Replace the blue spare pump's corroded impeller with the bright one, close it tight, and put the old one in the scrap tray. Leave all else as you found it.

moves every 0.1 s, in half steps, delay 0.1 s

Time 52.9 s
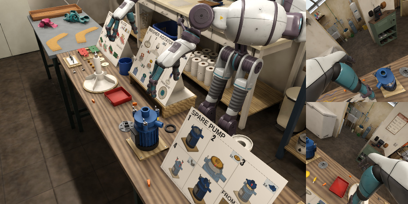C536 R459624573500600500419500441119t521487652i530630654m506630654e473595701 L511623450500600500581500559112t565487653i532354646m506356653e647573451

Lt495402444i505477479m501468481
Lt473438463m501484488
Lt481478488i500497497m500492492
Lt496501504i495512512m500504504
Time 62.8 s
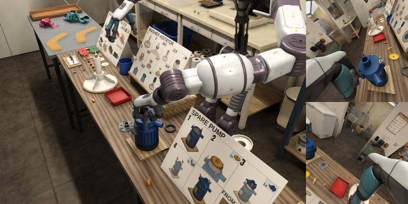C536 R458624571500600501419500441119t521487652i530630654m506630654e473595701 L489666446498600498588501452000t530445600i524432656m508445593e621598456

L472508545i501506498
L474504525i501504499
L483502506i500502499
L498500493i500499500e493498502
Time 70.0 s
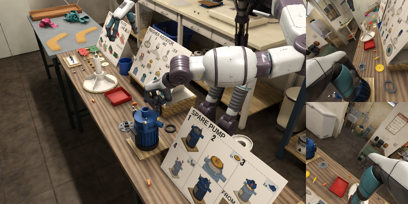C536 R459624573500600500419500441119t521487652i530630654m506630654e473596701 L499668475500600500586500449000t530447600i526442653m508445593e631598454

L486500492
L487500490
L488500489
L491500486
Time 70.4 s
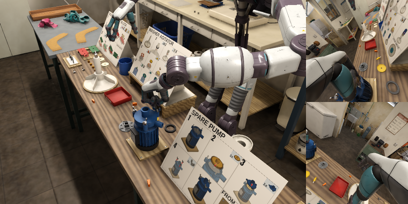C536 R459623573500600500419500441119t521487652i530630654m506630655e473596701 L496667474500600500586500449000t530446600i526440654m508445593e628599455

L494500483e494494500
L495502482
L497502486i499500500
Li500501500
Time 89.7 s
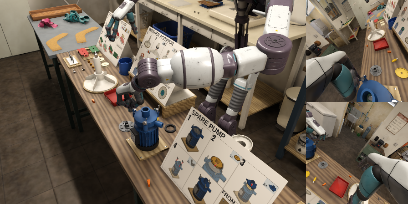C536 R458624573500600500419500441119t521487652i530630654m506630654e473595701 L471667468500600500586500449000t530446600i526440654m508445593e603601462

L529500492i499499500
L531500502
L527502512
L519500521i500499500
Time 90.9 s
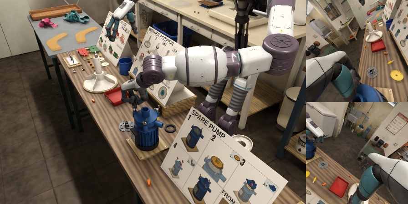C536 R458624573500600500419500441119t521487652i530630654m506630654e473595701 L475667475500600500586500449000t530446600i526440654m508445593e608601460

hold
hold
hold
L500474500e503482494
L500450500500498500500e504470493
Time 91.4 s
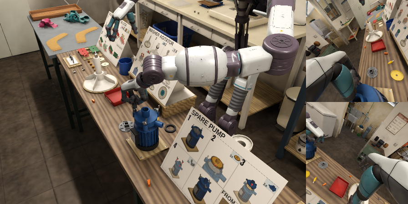C536 R459624573500600500419500441119t521487652i530630654m506630654e473595701 L475667475500600500586500449000t530446600i526440654m508445593e607601460

L501444496501490501500e511468491
L503460494501480501500
L504478493501470501500
L501484493501468501500
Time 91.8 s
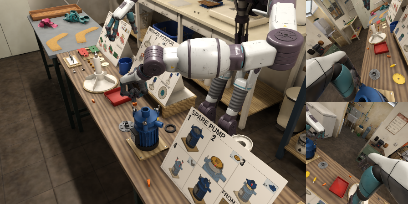C536 R459624573500600500419500441119t521487652i530630654m506630655e473595701 L475657475500600500590500456000t530446600i526440654m508445593e610595458

L501488490500466503500
L501490493500466503500
L504490496500466503500
L504488493500466503500e515480493
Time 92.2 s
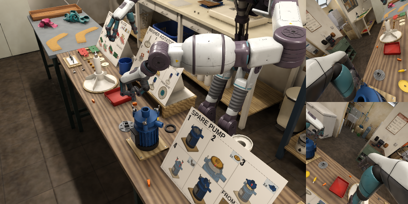C536 R459624573500600500419500441119t521487652i530630654m506630654e473595701 L476655473498600501598502479000t530446600i526440654m508445593e614592456

L505488491500466503500e514480494
L503490491500466503500e510486495
L504490490499466501500
L504490490499470501500
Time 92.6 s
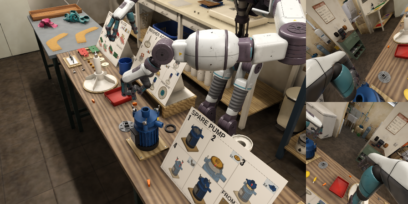C536 R459624573500600500419500441119t521487652i530630654m506630655e473596701 L476652471496600500600504506000t530446600i526440654m508445593e617588455

L503492491499480501500
hold
hold
hold
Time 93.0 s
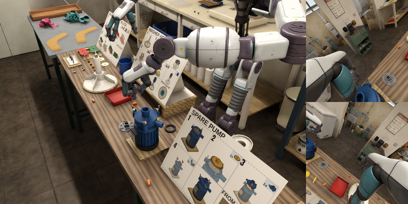C536 R459624573500600500419500441119t521487652i530630654m506630655e473595701 L477651470496600499598504518000t530446600i526440654m508445593e618588455

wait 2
L501500501
hold
L501500501
hold
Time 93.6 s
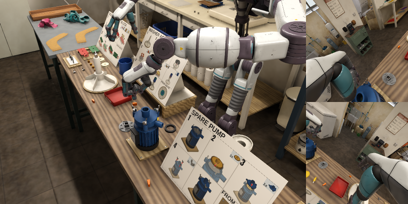C536 R459624573500600500419500441119t521487652i530630654m506630655e473595701 L477651470496600499598504518000t530446600i526440654m508445593e618588455

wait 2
Lt500499502i499495501
Lt498501520i497479505
Lt496521546i496454505
Lt493556549i496441499
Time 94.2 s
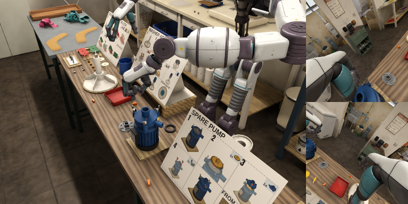C536 R459624573500600500419500441119t521487652i530630654m506630654e473595701 L477651470496600499598504518000t529446612i524429657m508445593e618588455

Lt494561530i499457497
Li500473494
Lt498520498
Lt499508498
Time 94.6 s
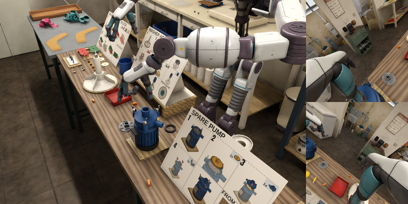C536 R459624573500600500419500441119t521487652i530630654m506630655e473595701 L477651470496600499598504518080t522509653i522373653m508445593e618588455

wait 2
Lt500501500
hold
L500500500500498500500t500494501i499508502
L500504500500486500500t500490501i499512502
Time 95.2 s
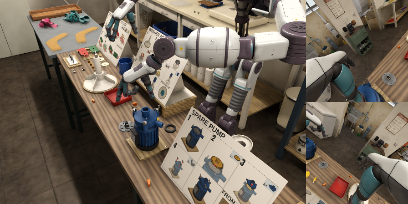C536 R459624573500600500419500441119t521487652i530630654m506630655e473595701 L477651470496600499598504518085t521514652i522371653m508445593e618588455

L500510500499472501500t500488501i500514502
L499514501499462501500t500489500i500512500
L499510501499460504500t500489500i500511500
L499508501497460503500t500489500i500510500e483506506
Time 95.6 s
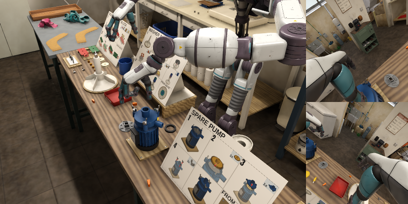C536 R459624573500600500419500441119t521487652i530630654m506630655e473596701 L477653470495600498592505538061t521499653i521389655m508445593e616590455

L501510501499462501500t500489500i500510500e478504506
L499510501499462501500t500489500i500510500e473506508
L500514500497460500500t500489500i500511500
L499510501496460502500t500490500i501511500
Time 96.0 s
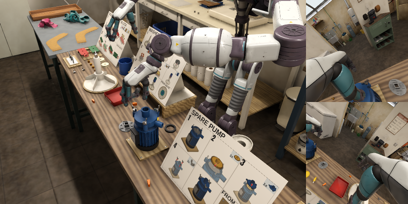C536 R459624573500600500419500441119t521487652i530630654m506630655e473596701 L477655470494600497580507559044t521487653i521400655m508445593e613591456

L499510501496462502500t500491500i501511500
L500508503497476500500t500491500i501511500
Lt500491500i501511500
L500500500499498499500t500490500i501505500
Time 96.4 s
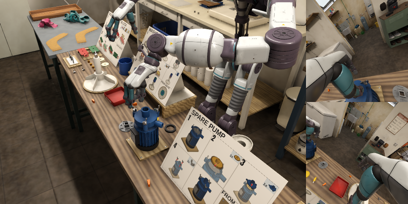C536 R459624573500600500419500441119t521487652i530630654m506630654e473596701 L477657470494600494563509577025t521475653i522413655m508445593e608594459

Lt500490500i500505500
Lt500494498i501509498m500500499
Lt500501500i500501500m500500501
L500502500t500500501i500499500m500500501
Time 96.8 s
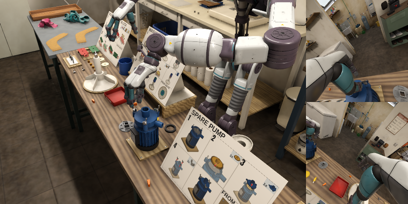C536 R459624573500600500419500441119t521487652i530630654m506630655e473595701 L477657470495600493562509578008t521463652i524424654m508445592e607594459

L500520500500508500500t501495499i501504499m500500499
L500540497500516500500t502479494i503520494m500501496
L501544496500512500500t500499500i500498501m500501500e511514500
L500532497t500495499i500501499m500500499e506508500
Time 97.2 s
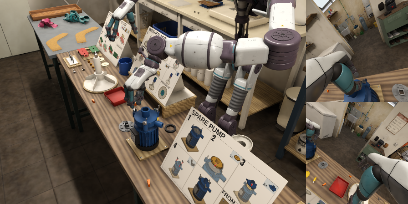C536 R459624573500600500419500441119t521487652i530630654m506630654e473595701 L477661470495600493567508574000t522457651i525430652m509446591e608596459

L500516500t499510503i498488503m500499502
hold
hold
L500498500t500502501
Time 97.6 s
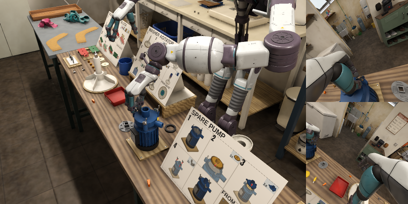C536 R459624573500600500419500441119t521487652i530630654m506630655e473596701 L477666470494600493568509573006t522460653i524424654m509445592e609597459

Lt500498500i500500501
L500502500t500494500i500504500
L500500500500502500500t500494500i501505500
Lt500495500i501506500
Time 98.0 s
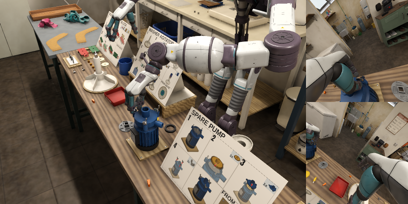C536 R459624573500600500419500441119t521487652i530630654m506630655e473595701 L477665470494600493568509573004t521459653i524424655m509445593e609597459

L500500500t500495500i501505500
Lt500495500i501505500
Lt500496500i501506500
Lt500495500i500505500
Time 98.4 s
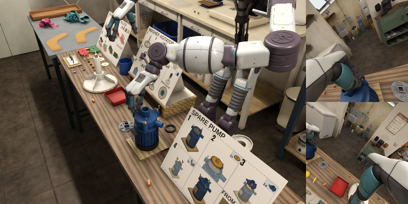C536 R459624573500600500419500441119t521487652i530630654m506630655e473595701 L477665470494600493569509572000t521454653i525430655m509445593e609597459

Lt500498499i500502499
Lt501494498i501505498m500501498
Lt501490496i501509496m500501496
hold
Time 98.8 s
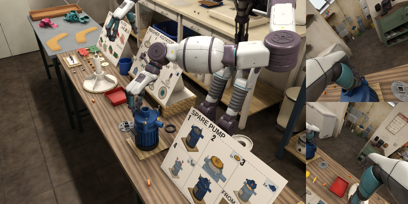C536 R459624573500600500419500441119t521487652i530630654m506630654e473595701 L477666470494600494569509572000t521452653i525432655m509445592e609597459

Lt501490497i501510497m500500496
Lt501494498i501506498m500500496
L500498500t501495499i501505499m500500496
L499484499m500500496
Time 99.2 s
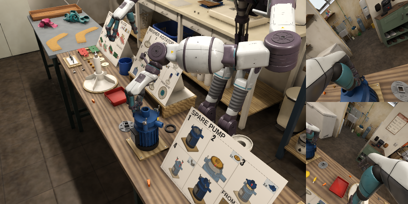C536 R459624573500600500419500441119t521487652i530630654m506630654e473595701 L477666470494600493569509572000t521451653i525432655m509446587e609597459

L499468499m500500496
L500462500m500499497
L501468501
L501482501
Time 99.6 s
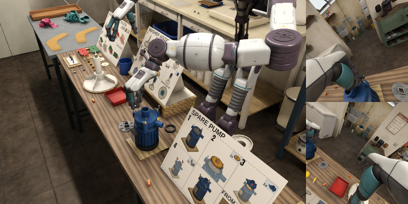C536 R459623573500600500419500441119t521487652i530630654m506630654e473595701 L477660470494600493569509572000t521452653i525432655m509446582e609595458

L499492501
hold
hold
L495480514500510500500e500484497
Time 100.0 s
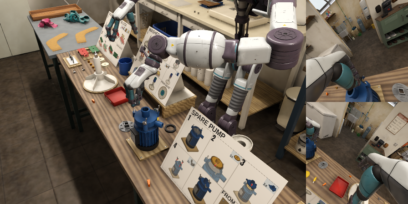C536 R459624573500600500419500441119t521487652i530630654m506630654e473595701 L477658470494600493569509572000t521452653i525432655m509445581e609594458

L490468534500520500500e500478497
L484492554500530500500i501506498e496492502
L481536567500536500500i501505498e492516506
L481560567500540500500i501506498e490528507
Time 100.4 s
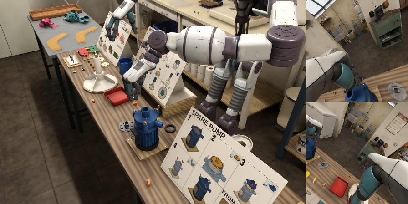C536 R459623573500600500419500441119t521487652i530630654m506630654e473595701 L475654476493600494577509563000t521452653i525432655m509445581e609591458

L479558560501540501500t502493498i501507498m500500499e492526506
L482554554501538501500t502492497i501508497m500499498e492522506
L486556553503538500500t502491497i501509497e490522507
L486552553501540501500t501490496i501510496e487518507
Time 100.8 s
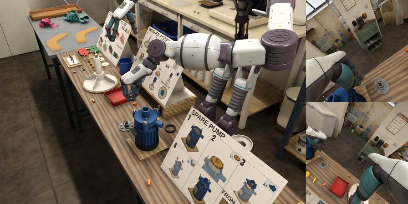C536 R458624573500600500419500441119t521487652i530630654m506630655e473596701 L471666489492600496592509539000t521451653i525432655m509445580e606597460

L483550553501540501500t502488496i502511496m500500499
L484554554501538501500
L483552553501538501500
L482552554501540501500
